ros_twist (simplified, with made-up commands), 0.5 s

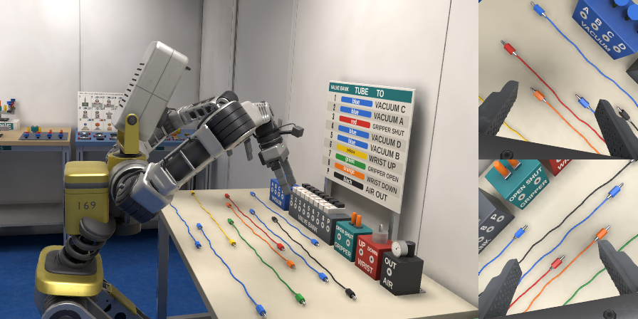R 460 -161 203, 40 -19 -90, -52 -85 -6, 85. L 462 288 201, 33 21 -92, 53 -85 0, 85. Base. Camera -87 -1348 521, 31 93 -19, 95 -31 6

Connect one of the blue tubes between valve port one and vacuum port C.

right_twist: {linear: {x: 0.083, y: 0.074, z: -0.001}, angular: {x: 0.04, y: -0.06, z: -0.71}}
right_gripper: {position: 0.073}
left_twist: {linear: {x: 0.089, y: 0.087, z: 0.001}, angular: {x: -0.01, y: 0.02, z: 0.73}}
left_gripper: {position: 0.073}
cmd_vel: {linear: {x: 0.000, y: 0.000}, angular: {z: 0.000}}
